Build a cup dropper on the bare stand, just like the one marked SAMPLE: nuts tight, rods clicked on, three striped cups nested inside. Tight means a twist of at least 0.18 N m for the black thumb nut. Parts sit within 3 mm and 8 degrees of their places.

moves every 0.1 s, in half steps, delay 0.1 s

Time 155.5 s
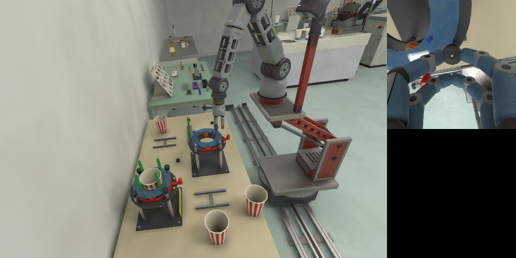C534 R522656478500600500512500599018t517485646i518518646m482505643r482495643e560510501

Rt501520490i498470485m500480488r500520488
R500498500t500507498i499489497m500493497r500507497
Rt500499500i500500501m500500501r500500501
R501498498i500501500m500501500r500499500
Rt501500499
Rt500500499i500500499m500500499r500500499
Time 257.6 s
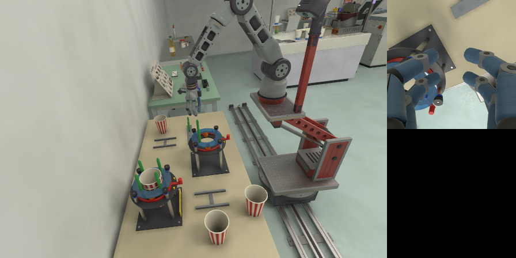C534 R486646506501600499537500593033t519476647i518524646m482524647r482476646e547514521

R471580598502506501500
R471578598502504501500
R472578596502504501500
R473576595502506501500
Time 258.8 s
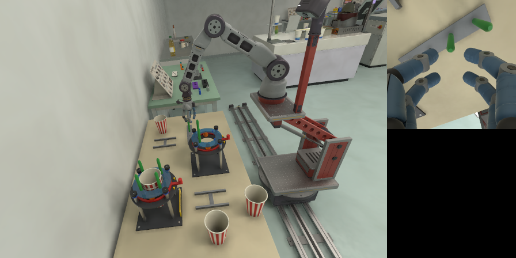C534 R476679543501600500544500590033t519476647i518524646m482524647r482476646e525535539

R501500498
R501506498t500502500i500499500m500498500r500501500
R501528498t500506500i500495500m500495500r500504500
R501552498t500509500i500492500m500492500r500508500
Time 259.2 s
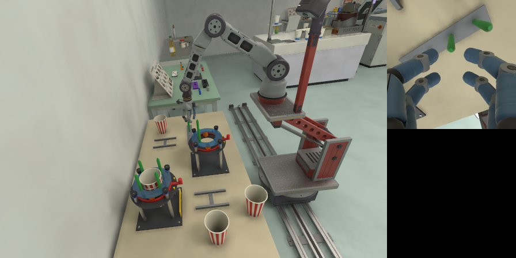C534 R476679543500600500544500590031t519477647i518524646m482523647r482476646e524536539

R501558498t500510500i500490500m500490500r500510500
R500546500t500505500i500490500m500495500r500511500
R500526500t500505500i500495500m500495500r500504500
Ri500496500m500496500r500504500
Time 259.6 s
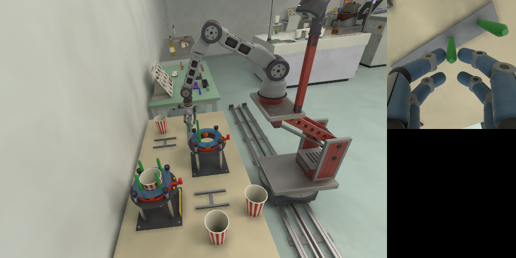C534 R476690543500600500544500590011t519487647i518514647m482515647r482487646e519543539

Rt500507497i500492497m500491497r500507497
Rt500512494i500482492m500483492r500516493
Rt500513493i500481490m500484491r500516492
Rt500512495i500482492m500489495r500511495
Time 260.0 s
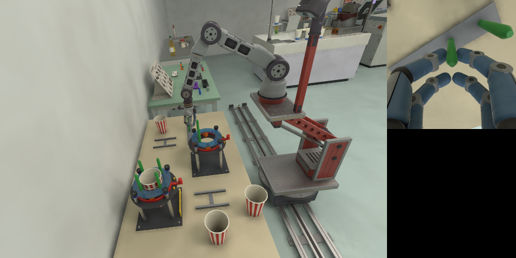C534 R477690543500600500544500590008t519489646i518513646m482506644r482494644e519543539

Rt500511496i500484493m500491496r500509496
Ri500484493
Rt500514494i500480491m500487494r500512494
Rt500522488i500469483m500477486r500523486
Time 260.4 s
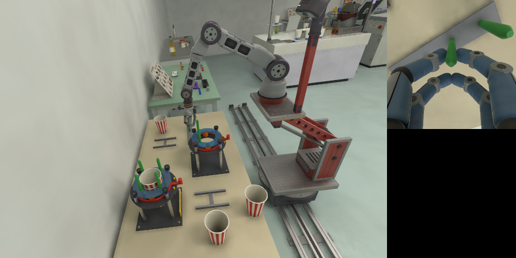C534 R477690543500600500544500590008t519489647i518512646m482506644r482494644e519543539

Rt500526485i500464478m500472482r500528482
Rt500526485r500529482
Ri500464477
Rm500472482r500528482
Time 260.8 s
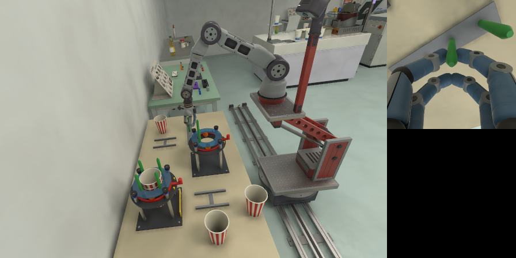C534 R477690543500600500544500590006t519490646i518512646m482505643r482495643e519543539

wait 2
R503476495
R508452486
R525428455
R542422425
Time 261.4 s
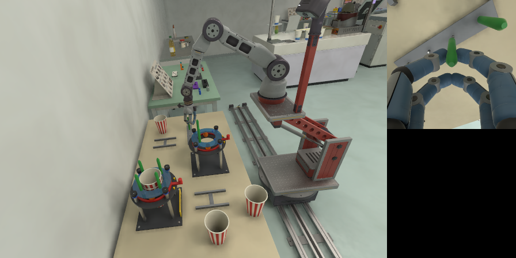C534 R479682539500600500544500590006t519490646i518512646m482505643r482495643e524536536

R552416406
R556420403
R557420401
R557422401
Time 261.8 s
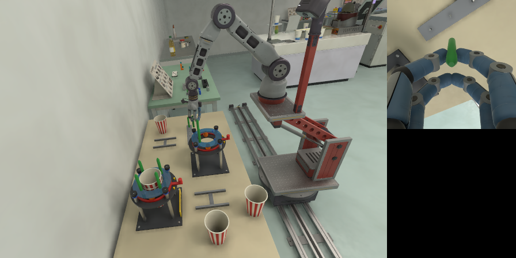C534 R490665519500600501544500590006t519490646i518512646m482505643r482495643e538520524

R555422400
R555422400
R554422402
R557422401
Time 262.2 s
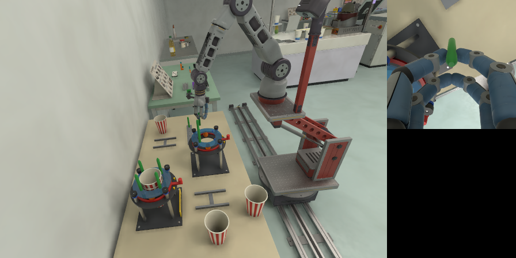C534 R501648498500600501544499590006t519490646i518512646m482505643r482495643e555509515

R560430396
R559444393
R552466406
R542484425497500498500
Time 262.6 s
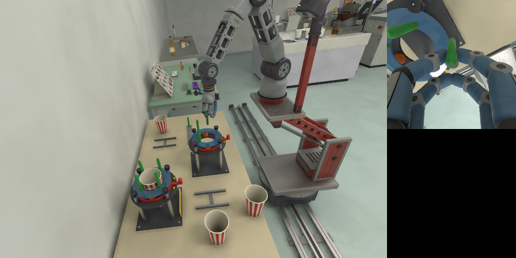C534 R513637477499600501544499590006t519490646i518512646m482505643r482495643e568504508

R525508455
R510520478
R501518494
hold
